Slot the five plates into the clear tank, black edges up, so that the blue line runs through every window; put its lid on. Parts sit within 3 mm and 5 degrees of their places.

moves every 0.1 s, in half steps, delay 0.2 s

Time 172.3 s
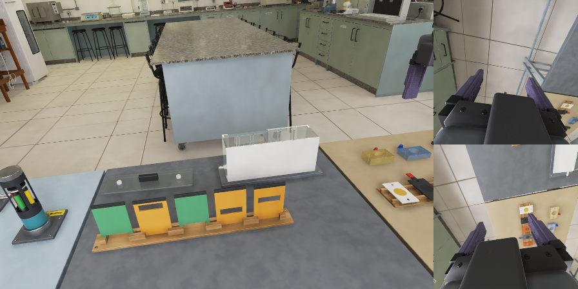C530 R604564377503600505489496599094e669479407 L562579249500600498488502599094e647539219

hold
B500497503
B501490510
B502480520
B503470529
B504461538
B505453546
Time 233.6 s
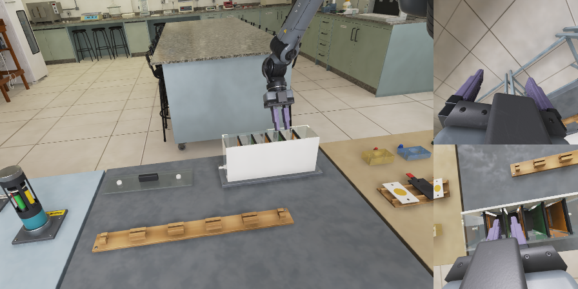C530 R549612457503587452401497488024e575486454 L554619244502600499430502571094e640579273

R421486492523476506500
R428492493524474508500
R429492493524474508500
R426492494522474510500
R426492494522474510500
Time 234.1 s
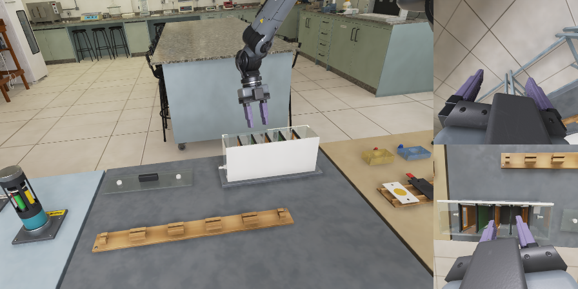C530 R527608456507596472406497465044e562481443 L554619244502600498430502571094e640579273

R428492493523474512500
R427492491523474514500
R428492493521474514500
R426492498521474514500
R426492498519474517500e474498470
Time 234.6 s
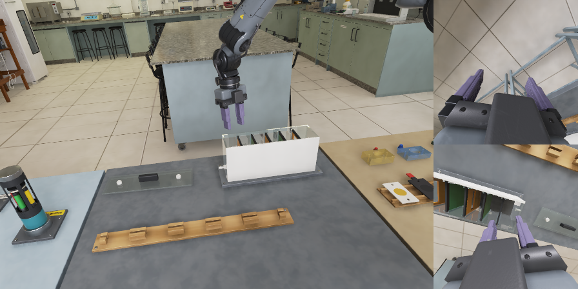C530 R507606454499600494419496442044e553480435 L554619244502600498430502571094e640579273

R428490495520474519500
R428490495518474519500
R426490496516474519500
R428492497516474519500
R428494497516476521500
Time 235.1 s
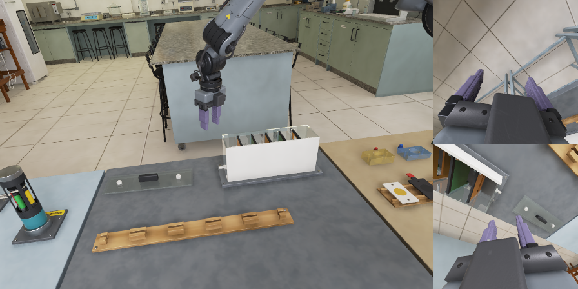C530 R486604454481598509437495422044e547480429 L554619244502600499430502571094e640579273

R426492496514476522500
R426488496512474522500
R426490498513474524500
R428492495511474524500
R428492493509474525500
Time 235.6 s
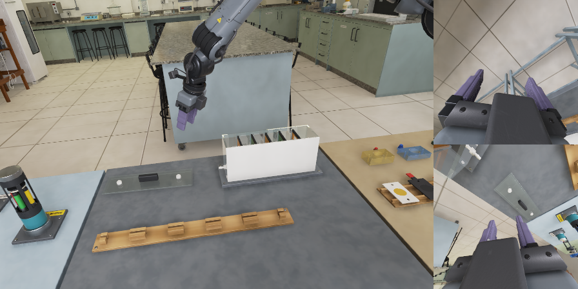C530 R465602453459590514459496409044e543484427 L554619244501600499430502571094e640579273

R428490495507474525500
R430492495507474525500
R428492495505474526500
R428494493503474526500
R427494491503474526500
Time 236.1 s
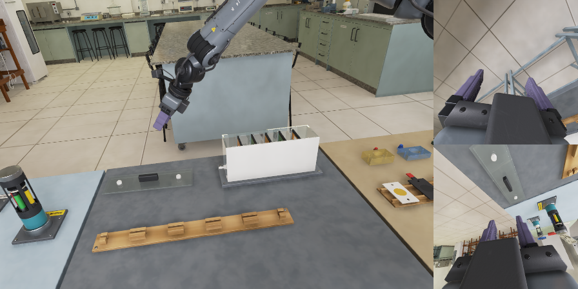C530 R444599452436577507484495401044e541493430 L554619244501600499430502571094e640579273

R431498492503474526500
R438504493500476524500
R456510494499482518500
R475514499498488513500
R488510502
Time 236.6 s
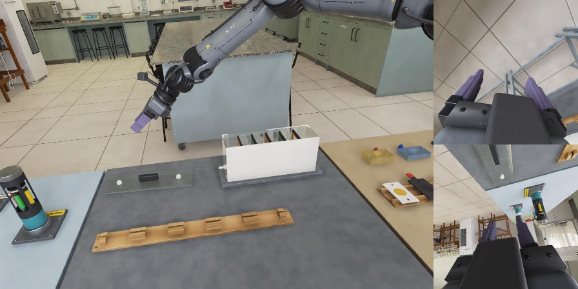C530 R426600450421561492508496400044e541512435 L554619244501600499430502571094e640579273

hold
hold
hold
hold
R500506500e498504498 L500506500e500506500
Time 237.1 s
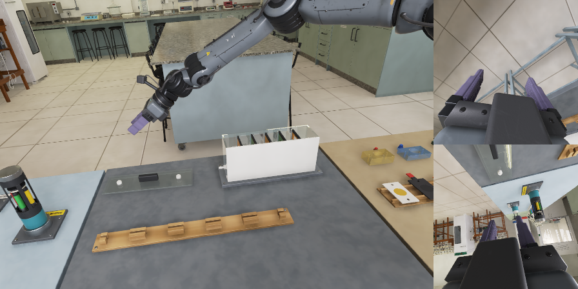C530 R424601450420559489510496401044e542517436 L554619244501600499430502571094e640579273

R500518500e498514498 L500518500e500518500
R502532500e500528498 L500530500e500532500
R500540500e500540500 L502540500e500540500
R500550500e503554504 L500550500e500542500
R500552500e505556505 L500552500e500542502
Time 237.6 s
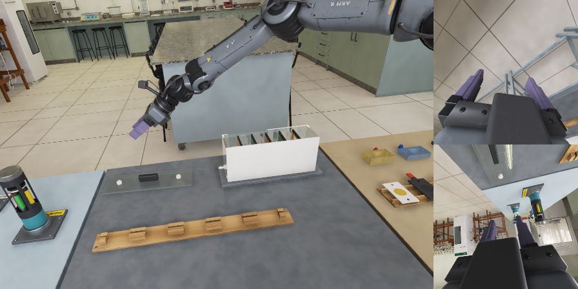C530 R425607450420559489510496401044e542523436 L554625244502600499430502571094e640585273

R500546500e502548502 L500544500e500542502
R500538500e500540500 L500538500e500540500
R498538500e500538500 L500538500e500540500
R498540500e500540500 L500540500e500540500
R502542500e500540500 L500542500e500540500
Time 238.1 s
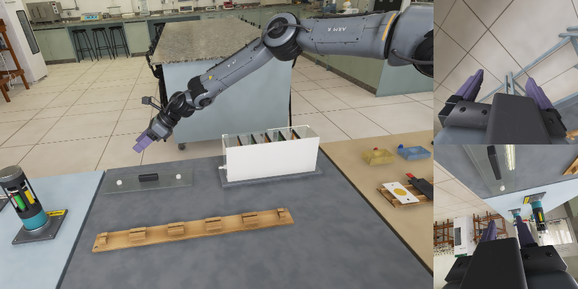C530 R424620450420559489510496401044e543536436 L554638244501600499430502571094e640597274

R500540500e500538500 L500540500e500540500
R498536500e500538500 L500538500e500540500
R500540500e500538500 L500538500e500540500
R500538498e500538500 L500538500e500540500
R500540500e500538500 L500538500e500540500
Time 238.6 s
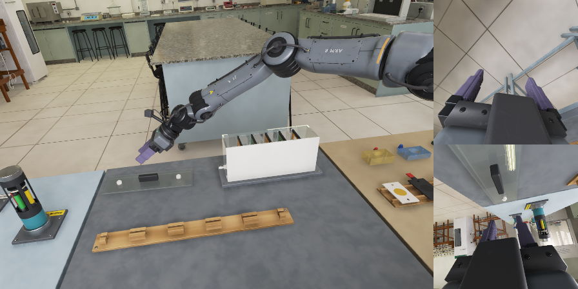C530 R424631450420559489510496401044e542548436 L554649244501600499430502571094e640608274

R500538500e500538500 L500538500e500540500
R500532502e498530498 L500532500e500538498
R500520500e495518495 L500522500e497532496
R500510500 L498510500
hold
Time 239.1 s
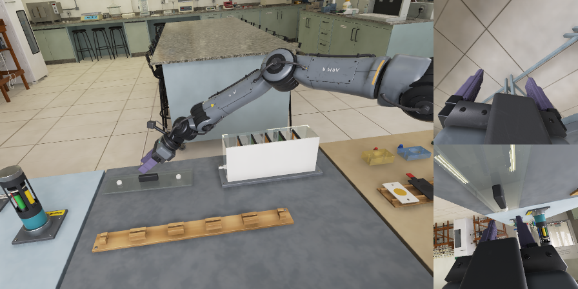C530 R425641450420559489510496401044e542556436 L554658244501600499430502571094e640619273

hold
hold
hold
R505520503
R507536505502498502484 L500500500
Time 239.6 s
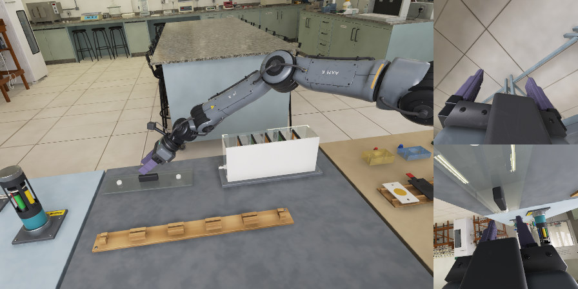C530 R425641450420559489510496401044e542556436 L554659244502600499430502571094e639619273

R507542505
R502538502
R500524500
hold
hold
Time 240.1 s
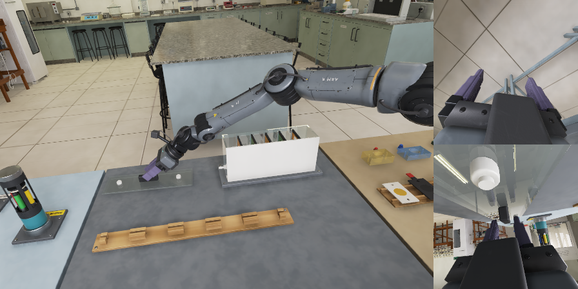C530 R426650451420558489511497401028e545568438 L554659244502600499430502571094e639619273

R500498500500500500472
R500500500
hold
hold
hold
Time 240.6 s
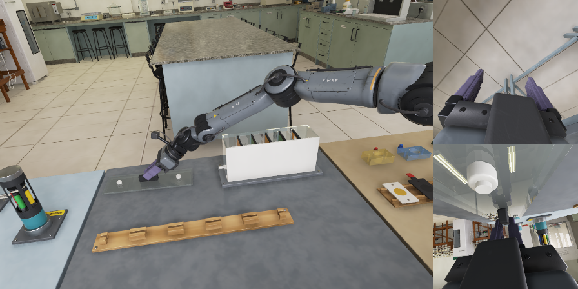C530 R426650451420558489511497401016e545568438 L554659244501600499430502571094e639619273

hold
R498482502
R498460502
R496430501
R500410498
R512396500
R529390503502498502500
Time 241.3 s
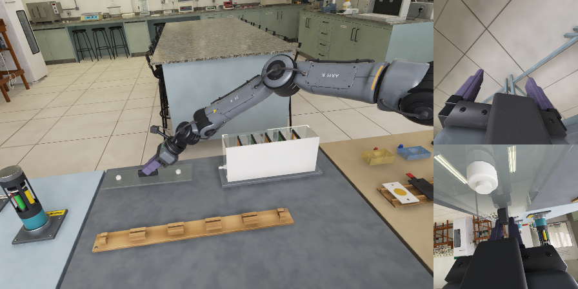C530 R426640451420559489511497401016e540550433 L554659244502600499430502571094e639619273

R546396506
R560408507502500502500
R577424508502500502500
R591440509
R602460511502498502500
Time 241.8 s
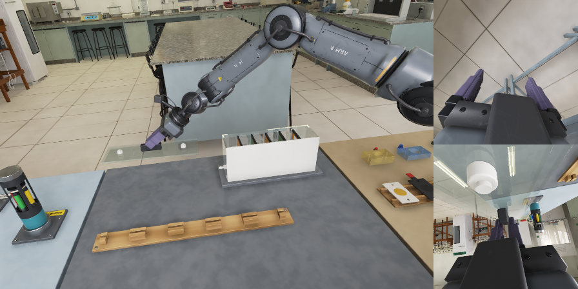C530 R438613452419558490512498401016e545518425 L554659244501600499430502571094e639619273

R604474513
R608486510502498500500
R610494510e531462492
R607498508502498502500e526472495
R607500506
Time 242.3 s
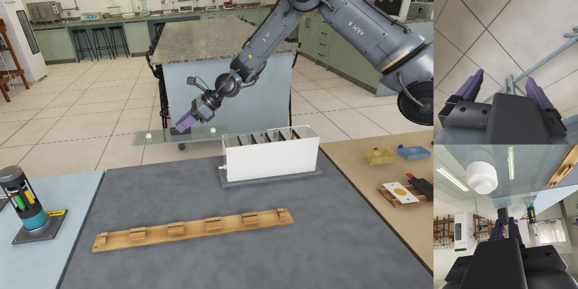C530 R467605455419558490512500401016e556503422 L554659244502600499430502571094e639619273

R609498508502498502500
R609498508502498502500
R611500508
R611502508502498502500
R609502506
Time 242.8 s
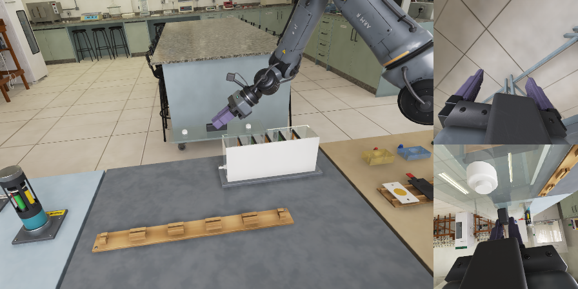C530 R498605457418557490513502401016e564497424 L554659244501600499430502571094e639619273

R609502504502498502500
R605504507
R595506509502500500500e520514529
R571510507e515516528
R542514504502498500500e528510527
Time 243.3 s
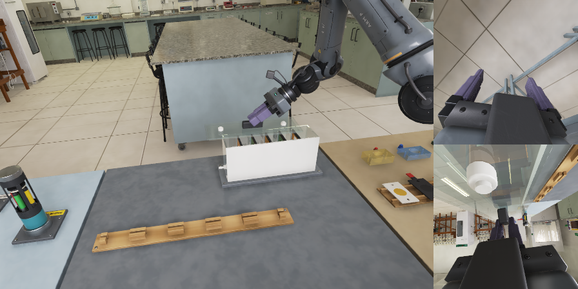C530 R528605459418556491514504401016e572498431 L554659244501600499430502571094e639619273

R518510501e530504519
R508504500e524498510
Re515498505
hold
R500498500500500502500
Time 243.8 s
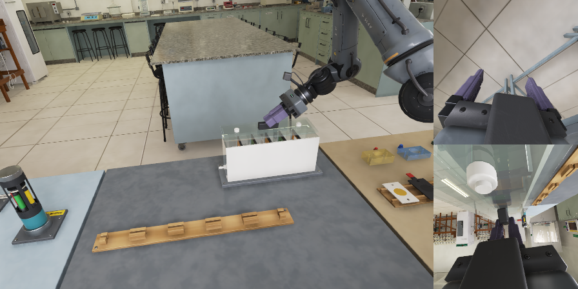C530 R537608460418557491515505401016e578499435 L554659244501600499430502571094e639619273

hold
hold
R500506498
R499512496500498500500
R499514496
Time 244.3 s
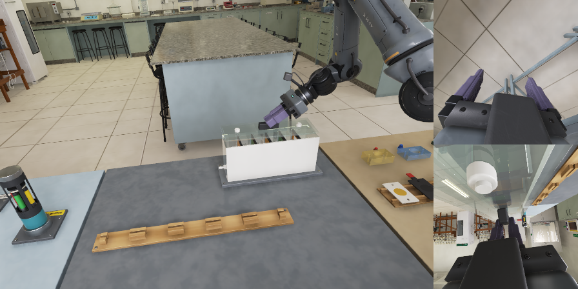C530 R537608460418556491515505401016e578499436 L554659244502600499430502571094e639619273

R500512500
R506506501
R510502500
R506502501500500498500
R500504500499500496500
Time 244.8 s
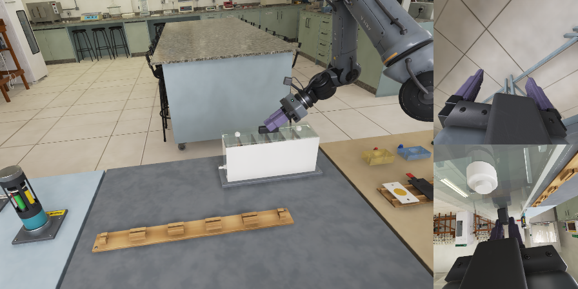C530 R537611460418556490515505401016e578502439 L554659244501600499430502571094e639619273

R499504496499500496500
R499500492498500498500
R499500496492500500500
R498504500486500499500
R498504502487500498500
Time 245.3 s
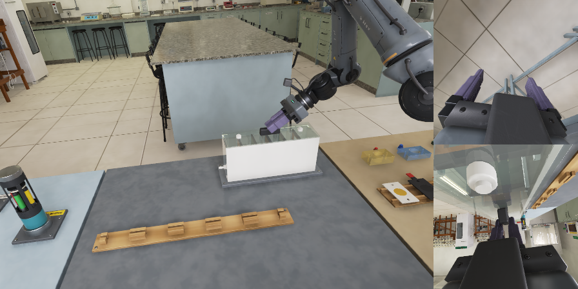C530 R538613459420559490515504401016e577502438 L554659244502600499430502571094e639619273

R496504503
R498502502498500500500
hold
R500502502
hold
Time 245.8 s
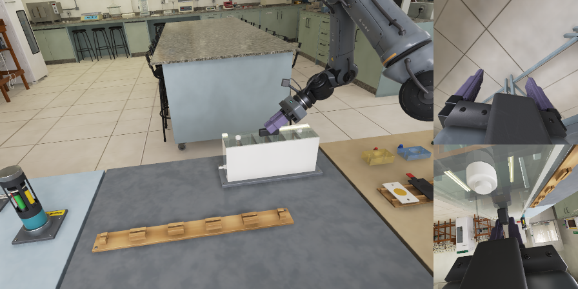C530 R537614460420558486515496401016e577503439 L554659244501600499430502571094e640619273

hold
R500498500500500500500
hold
hold
hold
R500500500500500500528
hold
L500500500
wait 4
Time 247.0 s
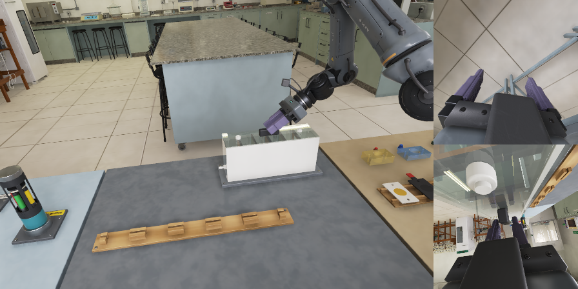C530 R537614460420558486515496401042e577503439 L554659244501600499430502571094e640619273

hold
R500494500
R500478500
R493466507
R479460520
R464460537
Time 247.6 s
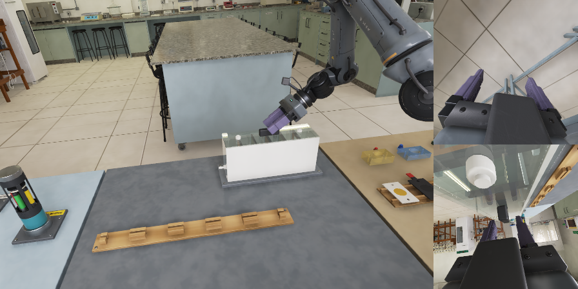C530 R537610460420558486515496401044e577500437 L554659244502600499430502571094e640619273

R449464552
R446472557
R457480543
R474488525
R490494512
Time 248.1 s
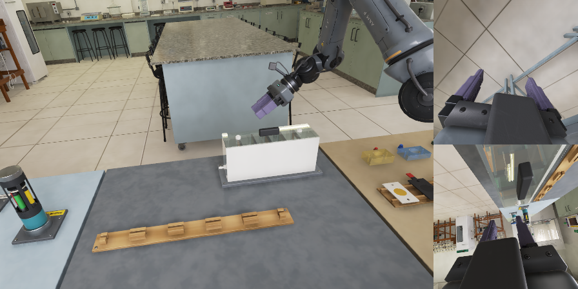C530 R525601472420558485515496401044e577498434 L554659244501600499430502571094e640619273

hold
R500500500
hold
hold
hold
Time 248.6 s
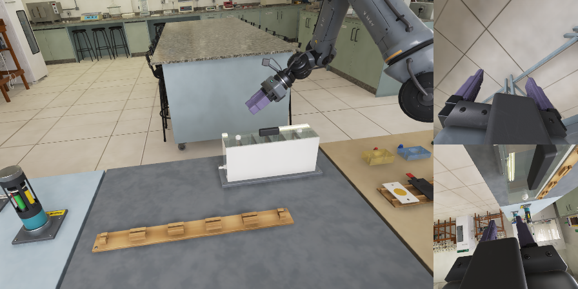C530 R523600474420558485515496401044e577498434 L554659244501600499430502571094e640619273

hold
hold
hold
hold
hold
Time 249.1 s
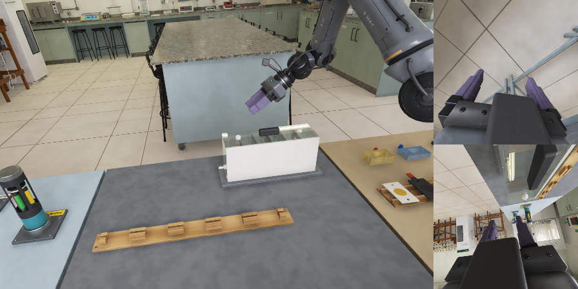C530 R523600474420558486515496401044e577498434 L554659244501600499430502571094e640619273

done
